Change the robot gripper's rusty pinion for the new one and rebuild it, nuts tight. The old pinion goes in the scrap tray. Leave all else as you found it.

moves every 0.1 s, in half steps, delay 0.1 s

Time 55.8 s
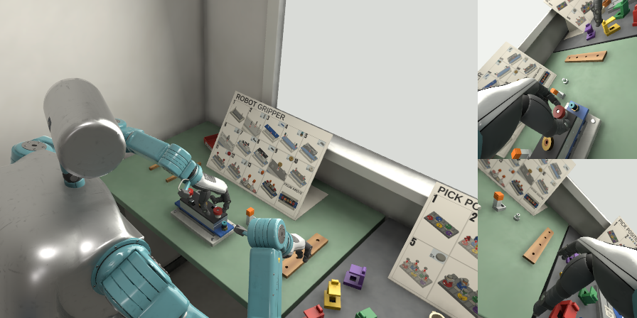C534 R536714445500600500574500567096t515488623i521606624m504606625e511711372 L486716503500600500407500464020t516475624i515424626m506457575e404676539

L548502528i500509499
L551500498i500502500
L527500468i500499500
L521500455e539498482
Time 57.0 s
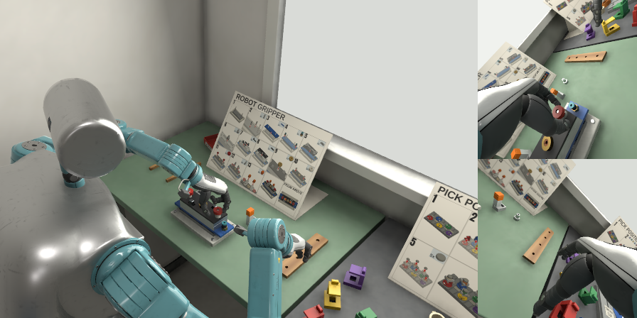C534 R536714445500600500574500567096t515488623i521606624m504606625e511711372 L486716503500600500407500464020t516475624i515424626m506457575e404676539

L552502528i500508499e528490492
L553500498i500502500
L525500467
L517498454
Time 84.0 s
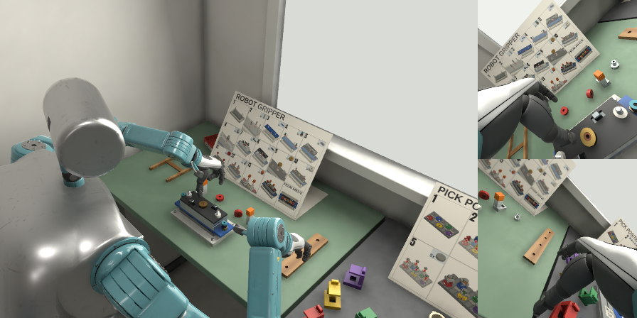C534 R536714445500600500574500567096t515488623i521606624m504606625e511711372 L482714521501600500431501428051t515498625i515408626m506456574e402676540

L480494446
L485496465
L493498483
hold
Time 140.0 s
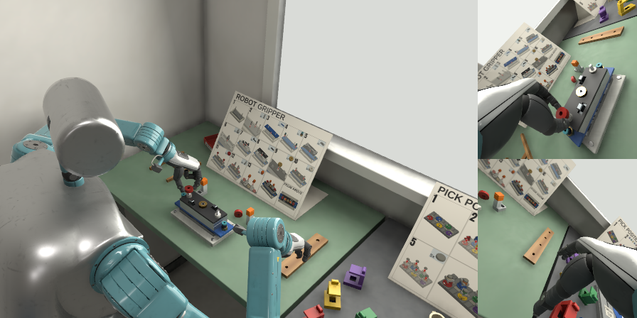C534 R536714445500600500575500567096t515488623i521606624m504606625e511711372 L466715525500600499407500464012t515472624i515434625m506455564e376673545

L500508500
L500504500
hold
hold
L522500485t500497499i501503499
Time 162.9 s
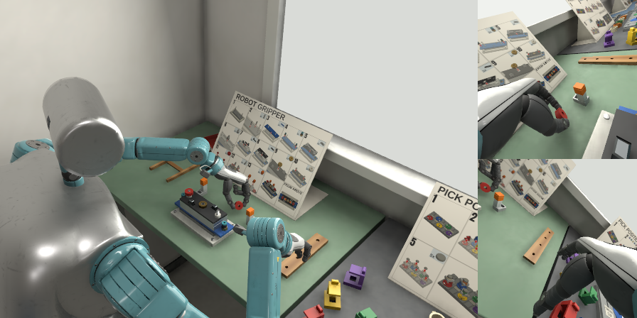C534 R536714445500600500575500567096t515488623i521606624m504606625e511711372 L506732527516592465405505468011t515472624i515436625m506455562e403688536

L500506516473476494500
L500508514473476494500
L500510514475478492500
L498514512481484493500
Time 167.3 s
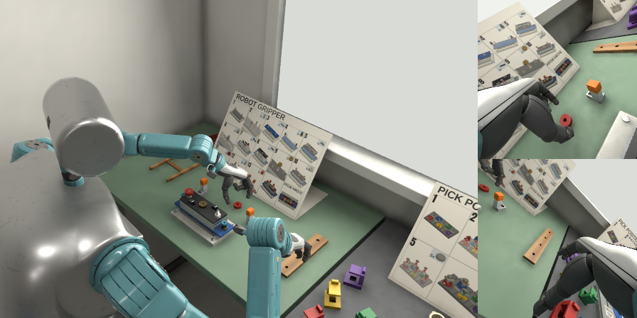C534 R536714445500600500575500567096t515488623i521606624m504606625e511711372 L505730532506599489408501461036t515489624i515418625m506457574e408682536

L500494498524506512500
L500498500511504506500
hold
L500500500
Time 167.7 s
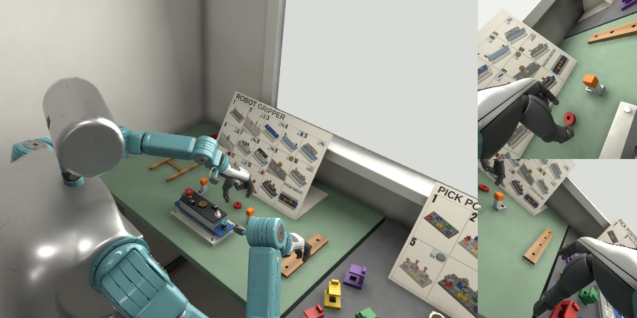C534 R536714445500600500575500567096t515488623i521606624m504606625e511711372 L505729532500600500407500464036t515489624i515418625m506457574e410680536

hold
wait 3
L500516500t500494500i500505500
L502532500
L500538500t500494500i500505500
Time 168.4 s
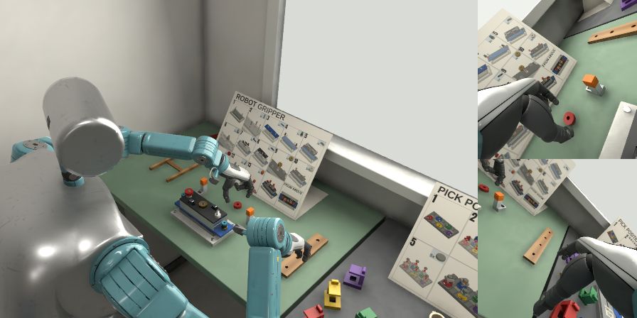C534 R536714445500600500575500567096t515488623i521606624m504606625e511711372 L505731532500600500407500464032t515486624i515420625m506457574e411682535

L500534500t500496500i500505500
L500522500t500497500
Li501503500
Lt500500501i500501500
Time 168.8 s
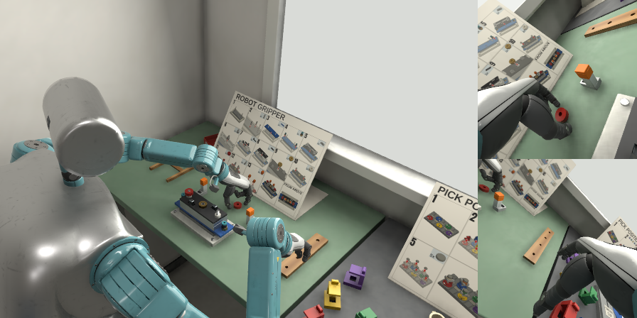C534 R536714445500600500575500567096t515488623i521606624m504606625e511711372 L505737532500600500407500464025t515481624i515426625m506457574e411684534

Lt500498500i500504500
Lt500492499i500509499m500500498
Lt500499500i499500500m500500501
Li500497500m500500501
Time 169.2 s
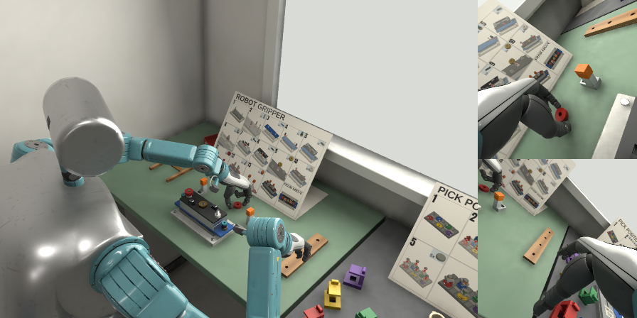C534 R536714445500600500575500567096t515488623i521606624m504606625e511711372 L505737532500600500407500464017t516476624i515431625m506457573e411684534

hold
Lt500498500i500503500
Lt500495500
Lt500494500i500504500
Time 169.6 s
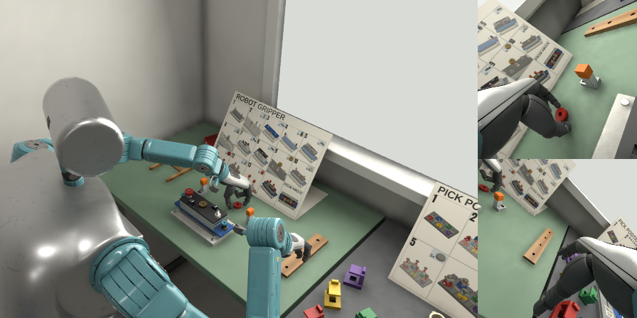C534 R536714445500600500575500567096t515488623i521606624m504606625e511711372 L505737532500600500407500464018t515477624i515430625m506457574e411684534

Lt500495500i500504500
Lt500496500i500504500
Lt500496500i500504500
Lt500499500i500501500
Lt500494498i501506498m500500499
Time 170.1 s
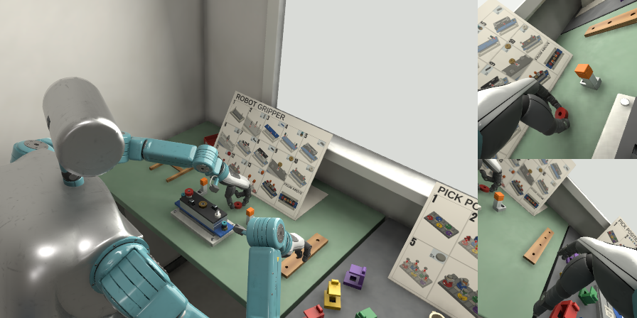C534 R536714445500600500575500567096t515488623i521606624m504606625e511711372 L505737532500600500407500464012t516472625i515433626m506457574e410684534

L500498500t501488497i502512497m500500497
L498484500t501485495i502515495
L497466495m500500497
L491442478t501485496m500500497e496472514
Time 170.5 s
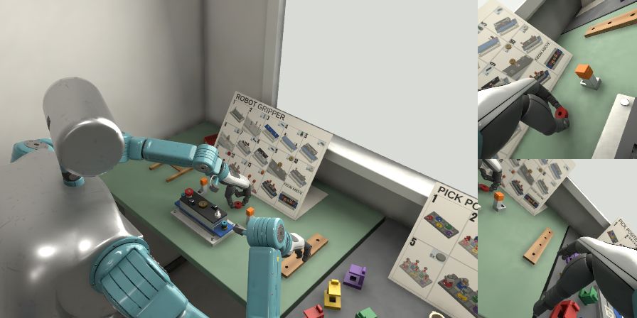C534 R536714445500600500575500567096t515488623i521606624m504606625e511711372 L505735532500600500407500464010t515471624i516435625m506457571e410683535

L482426457i502514496m500500497e493466517
L469424437t502485496m500500497
L460432421
L456436414m500500497
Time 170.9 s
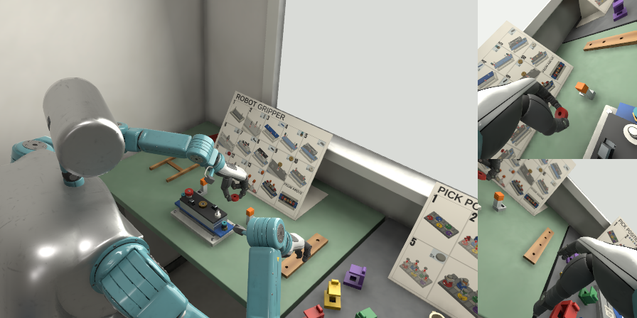C534 R536714445500600500575500567096t515488623i521606624m504606625e511711372 L500720522500600500407501464010t515471624i516435625m506456568e408677538

L456440414
L461456425m500500497
L469476441
L481502463e507498497
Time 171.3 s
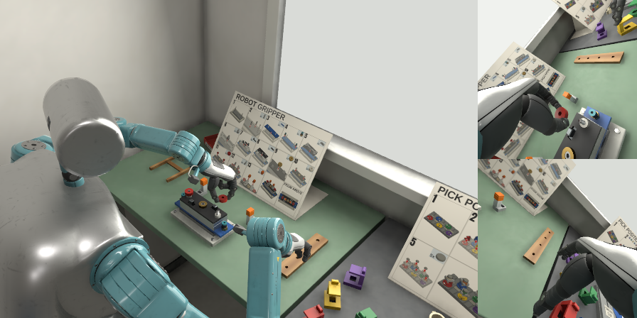C534 R536714445500600500575500567096t515488623i521606624m504606625e511711372 L492709505501600500407501464010t515471624i516435625m506456564e409675538

L495520483m500499499
L499520496
hold
hold
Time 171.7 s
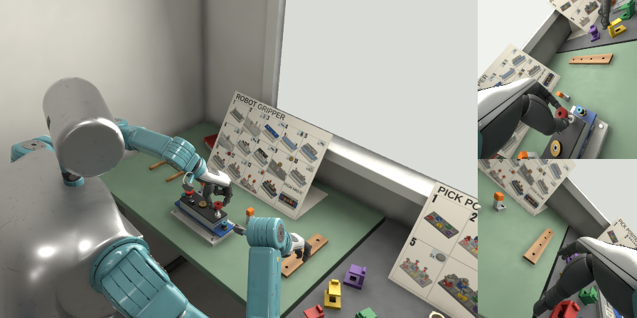C534 R536714445500600500575500567096t515488623i521606624m504606625e511711372 L490712502500600500407500464010t515471624i516435625m506456563e410676538

hold
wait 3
L500502500
L500506498
L500510498
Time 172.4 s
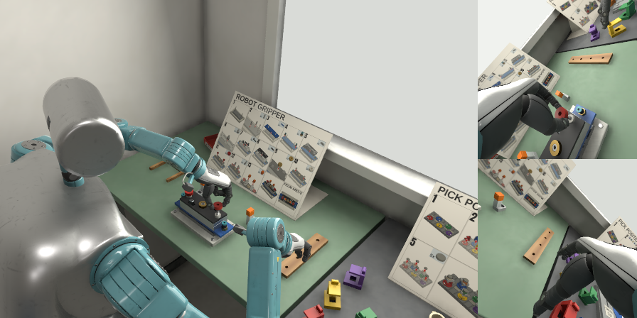C534 R536714445500600500575500567096t515488623i521606624m504606625e511711372 L490712502500600500407500464010t515471624i516435625m506456563e410676537

L500510498
L500510500
L500510502t503485495i501514496
L500510502
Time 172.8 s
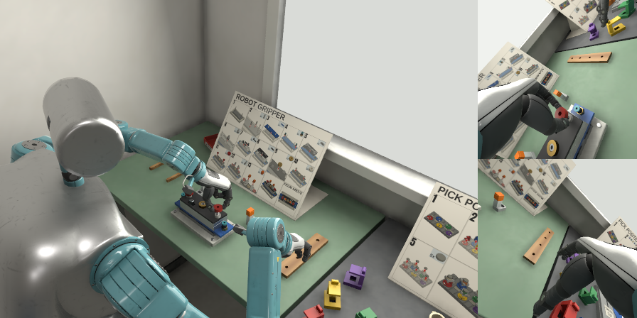C534 R536714445500600500575500567096t515488623i521606624m504606625e511711372 L490715502500600500407500464010t515471624i516435625m506456563e409677537

L500510500
L500508500
hold
L500502500
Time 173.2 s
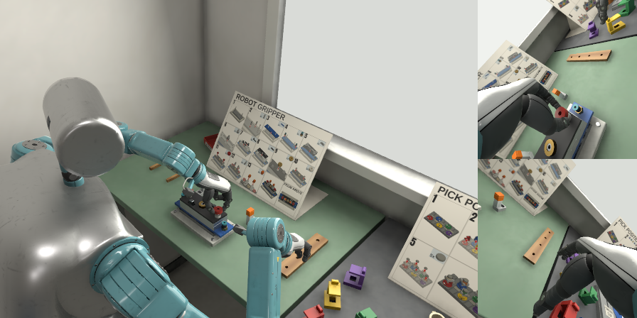C534 R536714445500600500575500567096t515488623i521606624m504606625e511711372 L490716502500600500407500464010t517470624i515434625m506456563e409678537

hold
hold
L526498488t500493498i501507498
L545498481t501500500i500501500
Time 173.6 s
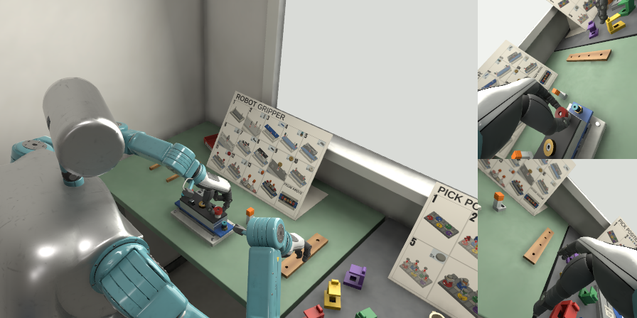C534 R536714445500600500575500567096t515488623i521606624m504606625e511711372 L490717502500600500407500464010t517471624i515435625m506456563e411678536

L529496496t502498500i500497501
L500498528t500498499i499493501
L486498549t498500499
L488500555
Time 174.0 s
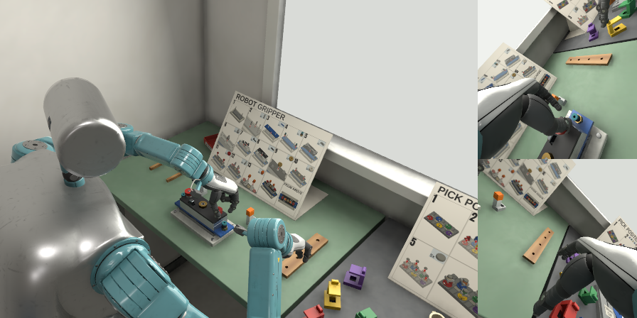C534 R536714445500600500575500566096t515488623i521606624m504606625e511711372 L494716502500600499407500464015t526475624i515434625m506456563e411678536

L465502533t490497500e459492520
L441502505t485489499
L462502472t490490498m500500501
L500500458t497498500m500501505
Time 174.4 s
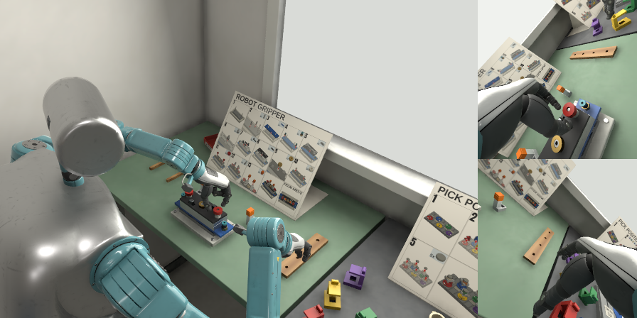C534 R536714445500600500575500567096t515488623i521606624m504606625e511711372 L486716505500600500407500463015t517474624i515432625m506456563e404678539

L515500452t500502500i501500500m500501507
L512502447t502503501
L533502473i502509499
L557502511i501509499
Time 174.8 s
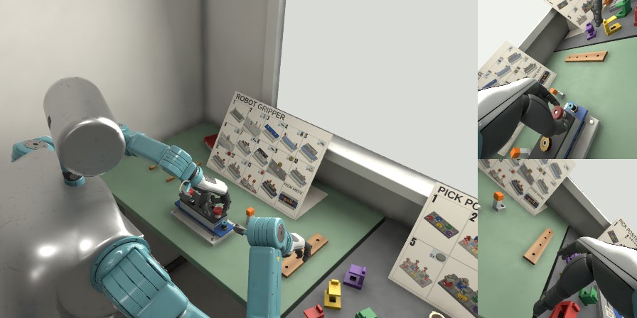C534 R536714445500600500575500566096t515488623i521606624m504606625e511711372 L489717496500600500407500464017t515475624i515428625m506457570e412679535

L537500534i500502500m500500502
L498500540i500499500
L483498548t498500500m500500502e464490521
L484500554t493499500m500500502e464488521
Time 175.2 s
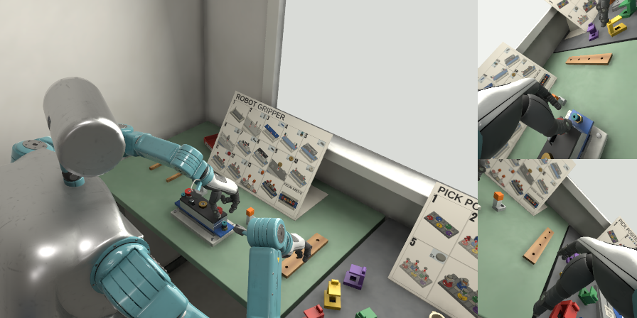C534 R536714445500600500575500566096t515488623i521606624m504606625e511710372 L494717502500600499407500464018t524478625i516432625m506457572e411678536

L463500533t489495499
L444500497t490488498
L465500466t497495499
L502500458t501499500m500500501
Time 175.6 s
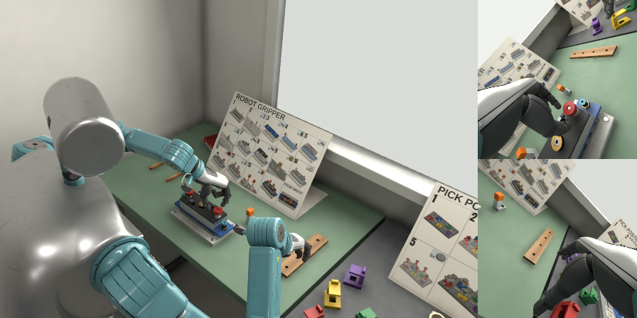C534 R536714445500600500575500567096t515488623i521606624m504606625e511711372 L485717505500600500407500464016t513475624i516431625m506457573e404678539

L515502452
L512502447i501504500
L535502473t501501500i501508500
L559502511i501509499
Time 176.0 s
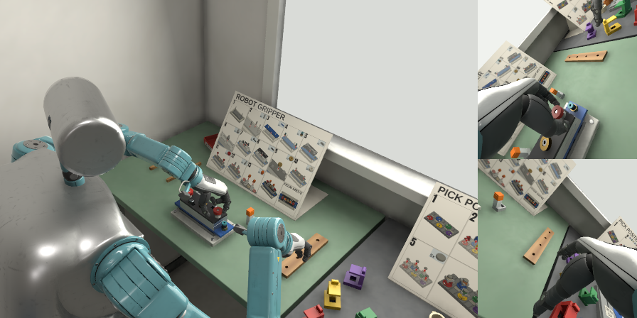C534 R536714445500600500575500566096t515488623i521606624m504606625e511711372 L489717496500600500407500464018t515475624i515428626m507457574e412680535

L537502534i500502500e508488499
L498500540
L483500548i500499500
L484502554t493498500
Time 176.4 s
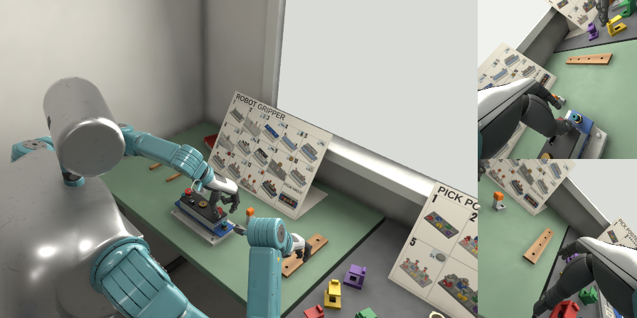C534 R536714445500600500575500566096t515488623i521606624m504606625e511710372 L494717502500600500407500464019t523479625i515431626m507457574e411678536

L463502533t489494500
L444500495t491488499
L465500466t498495499
L502498458t501499499
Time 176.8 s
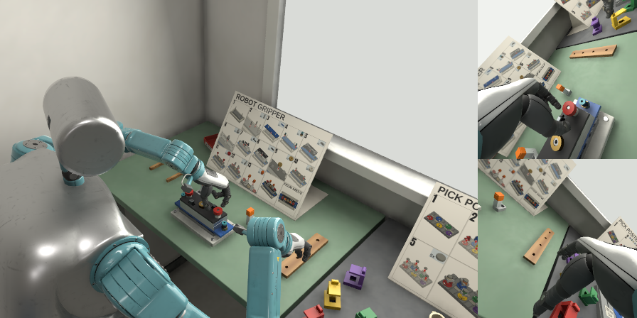C534 R536714445500600500575500567096t515488623i521606624m504606625e511710372 L486717505500600500407500464016t513475625i515431625m507457574e404679539

L515500452t502501500
L514500446e541500482
L536500473i502509499e541494484
L559500513i501508499
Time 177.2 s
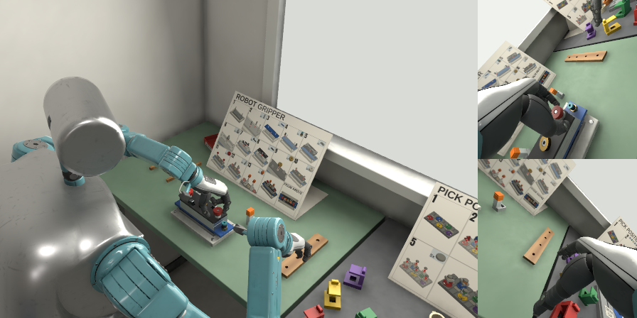C534 R536714445500600500575500566096t515488623i521606624m504606625e511711372 L489717496500600500407500464018t515475624i515428626m507457574e412679535

L537500536i500501500
L498500542
L484500552
L483502556
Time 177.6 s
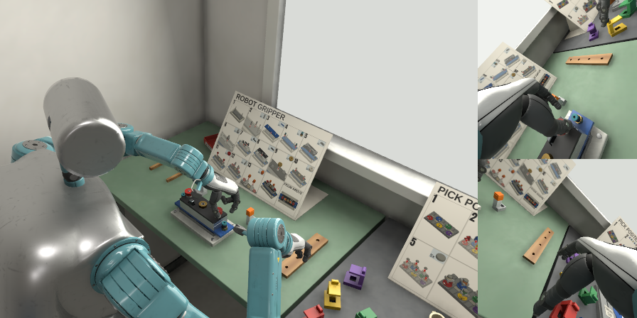C534 R536714445500600500575500566096t515488623i521606624m504606625e511711372 L494717502500600499407500464019t524479625i516431625m507457574e411678536

L463504533
L444502495t489486498
L463502464t497494499
L501500456t500499500e526500490
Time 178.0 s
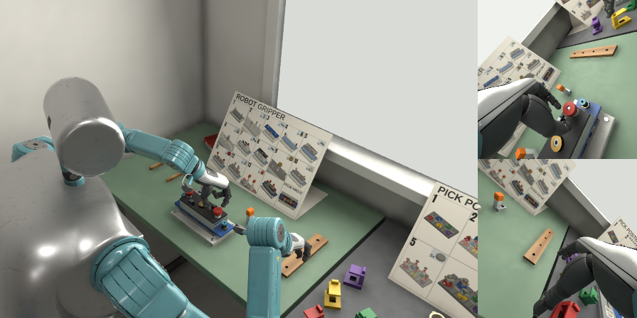C534 R536714445500600500575500567096t515488623i521606624m504606625e511711372 L486717505500600500407500464016t513475624i516431625m507457574e404679539

L514502451t502501500
L512502447
L532502475t501501500i501508499
L557502513i501508499
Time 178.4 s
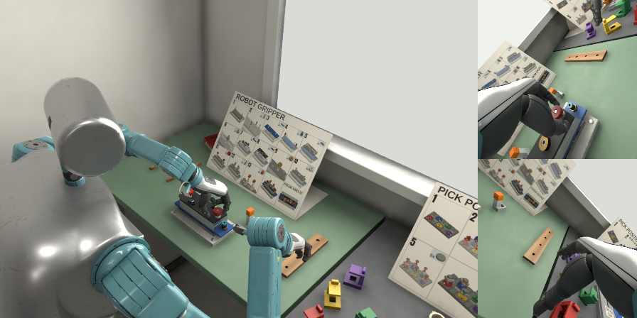C534 R536714445500600500575500566096t515488623i521606624m504606625e511711372 L489717496500600500407500464018t515475624i515428626m507457574e412680535

L537500536i500502500
L498500542
L482500550i500499500
L484502554t493498500
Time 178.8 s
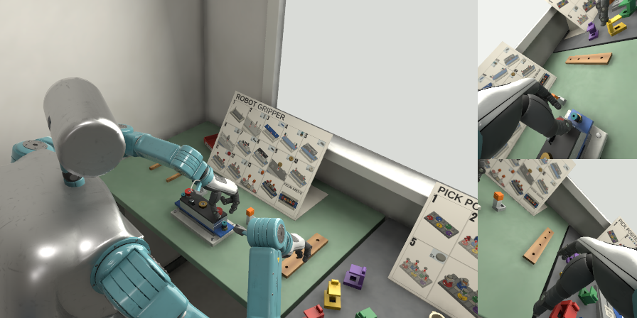C534 R536714445500600500575500566096t515488623i521606624m504606625e511711372 L494717502500600500407500464020t523479625i515431625m507457574e410679536

L465502529t490492499e459492520
L443500489t493489498
L461498464t499496499
L500500460t501500500
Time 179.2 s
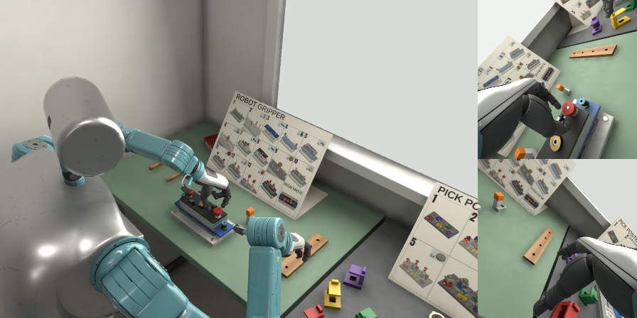C534 R536714445500600500575500567096t515488623i521606624m504606625e511711372 L485717505500600500407500464016t513475624i515431625m507457574e404679539

L515502452
L515502444
L536502473t501501500i502510499
L558502515i501510499
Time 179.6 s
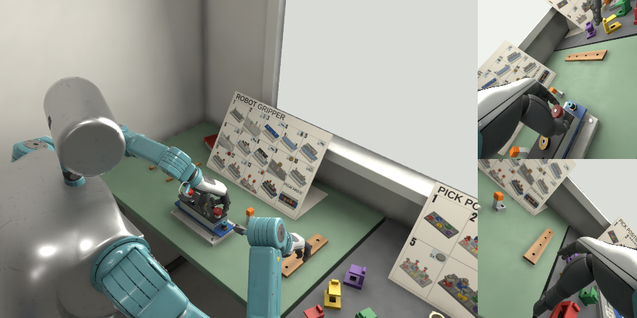C534 R536714445500600500575500566096t515488623i521606624m504606625e511711372 L488717496500600500407500464018t514475624i515427626m507457574e412680535

L539500538i500502500
L500500540
L485498548i500498500e466490521
L492498555t493497500
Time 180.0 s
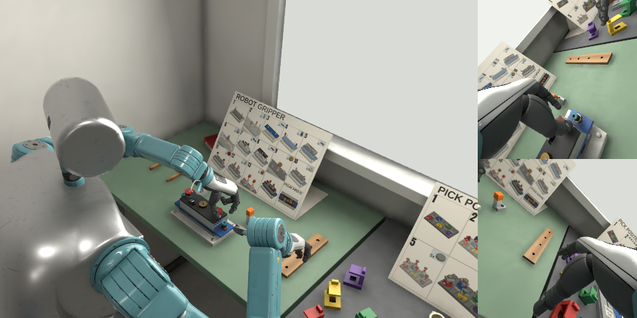C534 R536714445500600500575500566096t515488623i521606624m504606625e511711372 L494718502500600499407500464020t523479625i515432625m507457574e410679536

L499500544t489492499
L503500521t491486498
Lt498493499
Lt502499500
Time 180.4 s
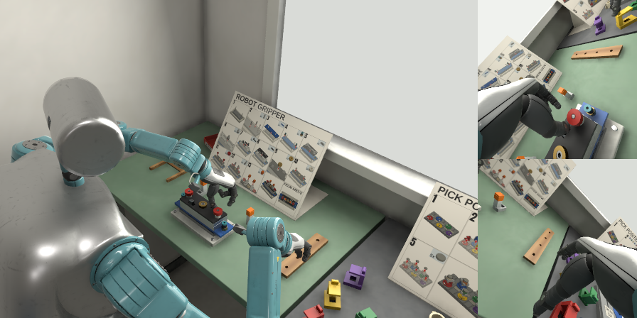C534 R536714445500600500575500567096t515488623i521606624m504606625e511711372 L493717509500600500407500464016t512474624i516430625m507457574e408678538

Lt503502500
hold
Lt501501500
hold
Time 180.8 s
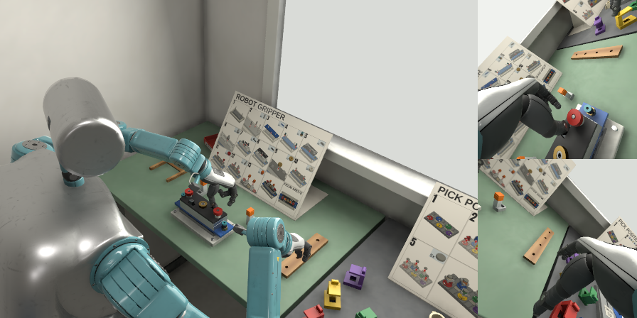C534 R536714445500600500575500567096t515488623i521606624m504606625e511711372 L493717509500600500407500464017t515476624i516430625m507457574e408678538

L494500497
L464500486
L439500474
L461500466
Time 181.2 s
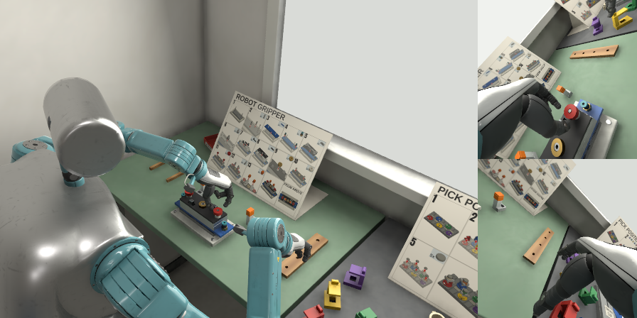C534 R536714445500600500575500567096t515488623i521606624m504606625e511711372 L486717506500600500407500464017t515475624i516430625m507457574e404679539

L502498460
L515500452
L514500446i501505500
L537500471i502510500e541494482
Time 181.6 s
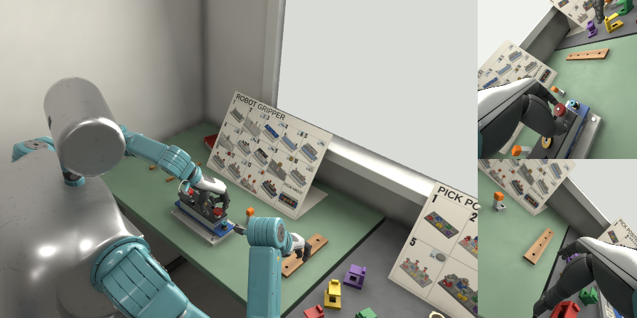C534 R536714445500600500575500566096t515488623i521606624m504606625e511711372 L488717497500600500407500463020t515475624i514423626m507457574e410680536

L559498509i501511499
L537498534i500503499
L500500542i500499500
L486502550
